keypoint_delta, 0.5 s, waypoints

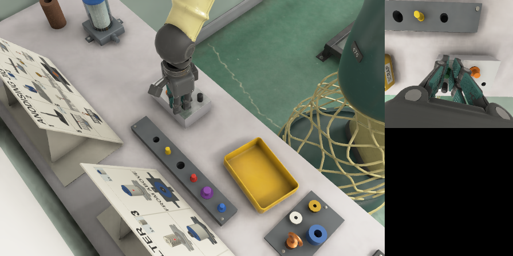R -45 784 537, 0 100 0, -44 0 90, 11. Camera 868, -1 86 51, 100 1 0

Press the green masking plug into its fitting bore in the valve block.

R500513500495500511505500491
